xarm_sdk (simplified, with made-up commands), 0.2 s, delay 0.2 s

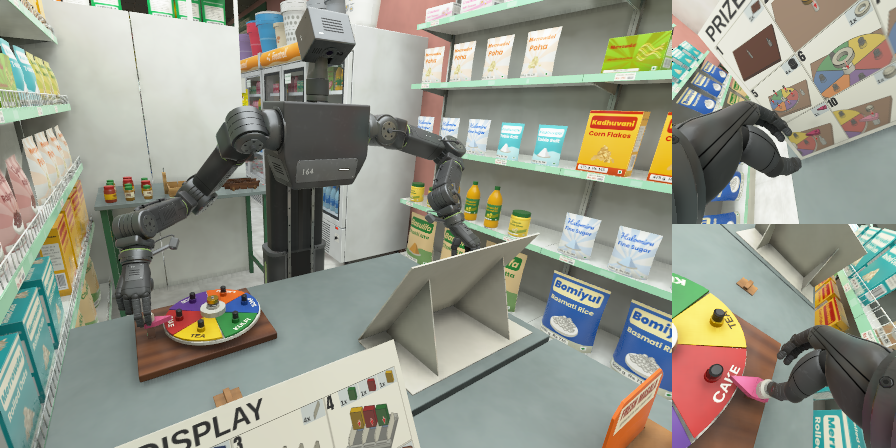R 203 -492 91, -1 0 -100, 98 -17 -1, 33, tips 12 17 104, 20 62 105, 6 63 106, -8 34 55, -18 33 50. L 377 322 121, 0 0 -100, -97 -26 0, 31, tips 13 -17 105, 20 -61 106, 6 -61 106, -9 -34 56, -18 -33 50. Base. Camera 970 -470 540, -81 49 -32, 50 86 3
right.set_servo_cartesian([202.8, -491.5, 91.4, -179.3, 0.4, 80.1])
right.set_gripper_position(350)
right.move_thumb(12.4, 16.8, 104.0)
right.move_index(19.9, 62.4, 105.1)
right.move_middle(5.8, 62.9, 105.7)
right.move_ring(-8.2, 33.9, 55.1)
right.move_little(-18.1, 32.8, 50.3)
left.set_servo_cartesian([377.0, 322.1, 121.1, -179.8, -0.3, -75.0])
left.set_gripper_position(331)
left.move_thumb(12.7, -17.2, 104.7)
left.move_index(20.4, -60.9, 105.8)
left.move_middle(5.9, -61.5, 105.7)
left.move_ring(-8.6, -33.7, 55.6)
left.move_little(-17.6, -33.0, 50.1)
base.move(0.0, 0.0, 0.0)

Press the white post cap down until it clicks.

right.set_servo_cartesian([202.9, -491.6, 94.1, -180.2, 0.2, 80.0])
right.set_gripper_position(366)
right.move_thumb(15.0, 15.1, 105.2)
right.move_middle(5.8, 63.0, 105.7)
right.move_ring(-8.2, 34.0, 55.1)
right.move_little(-18.0, 32.8, 50.3)
left.set_servo_cartesian([377.5, 320.6, 121.9, -179.8, -0.2, -75.0])
left.set_gripper_position(327)
left.move_thumb(13.4, -17.1, 104.5)
left.move_ring(-8.6, -33.7, 55.5)
left.move_little(-17.3, -33.0, 50.3)
